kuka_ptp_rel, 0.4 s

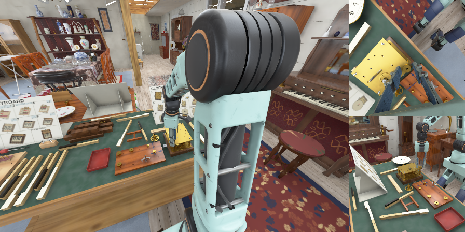R joints 10 9 3 116 -2 55 -64, 422 -56 123, 0 -2 -100, -85 53 -1, 39. Torso joints 230. Base. Camera 2 103 603, 76 -30 -58, -37 -93 0

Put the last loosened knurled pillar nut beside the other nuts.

PTP_REL {A1 -2.31, A2 0.18, A3 -2.57, A4 -0.31, A5 0.57, A6 0.43, A7 26.46}
